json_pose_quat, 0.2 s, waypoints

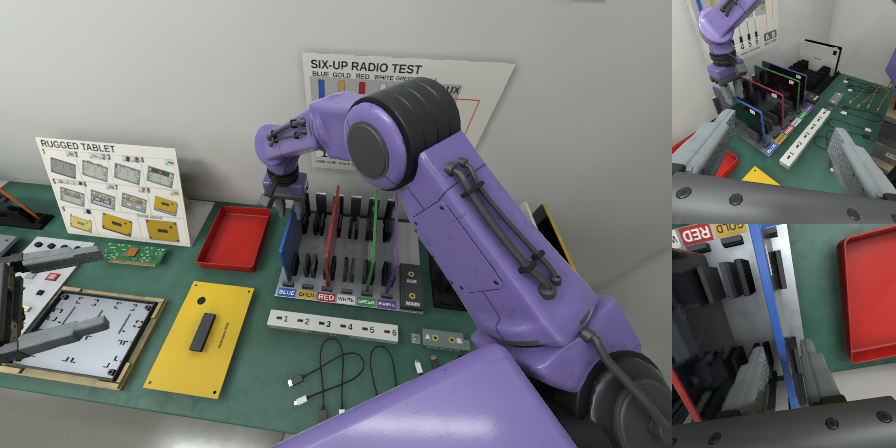R 594 -85 979, 0 1 -100, 48 88 1, 34. L 384 221 1184, 13 -94 -33, -98 -7 -17, 94. Base. Head -21 52. Camera 121 -27 1527, 57 -22 -79, -36 -93 0
{"right": {"position": [0.594, -0.085, 0.979], "rotation": [0.001, -0.247, -0.969, -0.003], "gripper": 0.034}, "left": {"position": [0.384, 0.221, 1.184], "rotation": [0.339, 0.563, -0.590, 0.468], "gripper": 0.094}, "base": [0.000, 0.000, 0.000], "head": [-0.370, 0.913]}

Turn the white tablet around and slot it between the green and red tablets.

{"right": {"position": [0.581, -0.108, 1.032], "rotation": [0.001, -0.309, -0.951, -0.003]}, "left": {"position": [0.384, 0.221, 1.185]}}
